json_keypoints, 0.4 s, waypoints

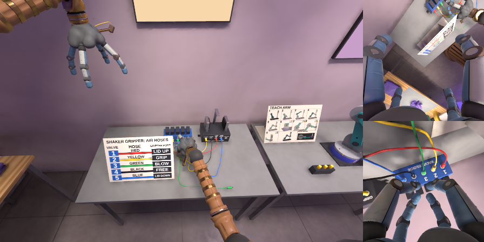R 804 -31 119, 81 23 -54, 39 47 79, 27, tips 0 -24 179, 24 0 178, 0 23 179, -24 0 179. L 764 336 676, 0 0 -100, 0 -100 0, 195, tips 0 110 179, 110 0 179, 0 -110 179, -110 0 179. Base. Camera 121 0 982, 72 -3 -70, -4 -100 0
{"right": {"points": [706.7, -57.7, 183.5, 795.0, -41.6, 100.4, 813.5, -19.4, 138.0], "thumb": [0.0, -23.6, 178.9], "index": [23.5, -0.3, 178.4], "middle": [-0.2, 23.4, 178.6], "ring": [-23.6, -0.3, 178.8]}, "left": {"points": [764.5, 336.2, 795.9, 764.2, 228.4, 676.0, 764.1, 443.8, 675.9], "thumb": [0.0, 109.8, 178.8], "index": [109.8, 0.0, 178.8], "middle": [0.0, -109.8, 178.8], "ring": [-109.8, 0.0, 178.8]}, "base": [0.0, 0.0, 0.000]}

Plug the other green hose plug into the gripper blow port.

{"right": {"points": [648.4, -88.9, 223.8, 723.6, -104.9, 128.7, 754.1, -89.4, 162.2], "thumb": [0.0, -24.2, 178.9], "index": [23.9, -0.3, 178.4], "middle": [-0.1, 23.7, 178.7], "ring": [-23.7, -0.3, 178.4]}, "left": {"points": [764.2, 336.0, 796.0, 764.1, 228.4, 676.0, 764.0, 443.8, 676.1]}, "base": [0.1, 0.0, 0.000]}
